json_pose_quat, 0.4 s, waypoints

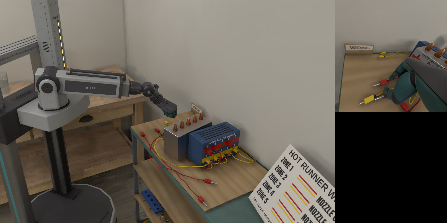R 565 356 940, -4 30 -95, 99 13 0, 9, tips 15 28 122, 15 67 123, 6 36 86, -8 31 78, -18 32 70. Base. Camera 1206 -1182 1884, -35 80 -48, 92 40 1
{"arm": {"position": [0.565, 0.356, 0.940], "rotation": [0.115, -0.653, -0.742, -0.101], "gripper": 0.009, "thumb": [0.015, 0.028, 0.122], "index": [0.015, 0.067, 0.123], "middle": [0.006, 0.036, 0.086], "ring": [-0.008, 0.031, 0.078], "little": [-0.018, 0.032, 0.070]}, "base": [0.000, 0.000, 0.000]}

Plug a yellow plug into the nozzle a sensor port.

{"arm": {"position": [0.546, 0.372, 0.922], "rotation": [0.136, -0.479, -0.864, -0.076], "thumb": [0.016, 0.028, 0.121], "ring": [-0.008, 0.031, 0.077], "little": [-0.018, 0.033, 0.070]}}
